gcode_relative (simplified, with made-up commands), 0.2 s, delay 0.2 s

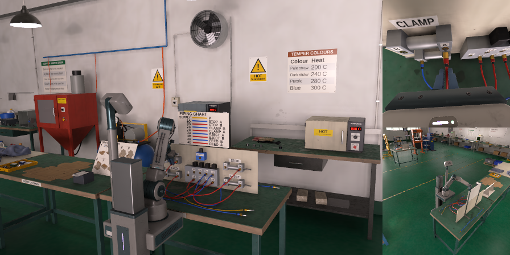R 594 221 998, 50 0 -87, 0 -100 0, 9. Base. Camera -1316 -1062 1625, 85 50 -16, 50 -87 -3

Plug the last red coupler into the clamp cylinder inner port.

G91 G1 X5.8 Y0.3 Z0.0 A0.0 B0.0 C0.0 S9.5
